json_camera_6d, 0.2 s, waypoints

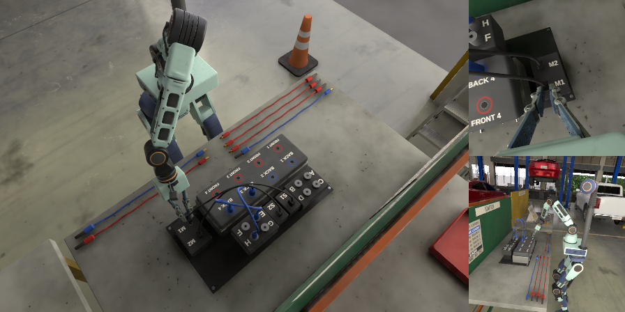R -170 204 1091, 22 77 60, -80 50 -34, 14. Base. Camera 1161, -1 -50 -87
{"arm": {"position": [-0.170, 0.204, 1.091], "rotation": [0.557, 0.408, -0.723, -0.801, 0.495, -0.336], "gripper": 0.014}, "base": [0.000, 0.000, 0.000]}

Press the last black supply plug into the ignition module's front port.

{"arm": {"position": [-0.170, 0.207, 1.096], "rotation": [0.549, 0.369, -0.750, -0.797, 0.501, -0.337], "gripper": 0.007}, "base": [0.000, 0.000, 0.000]}
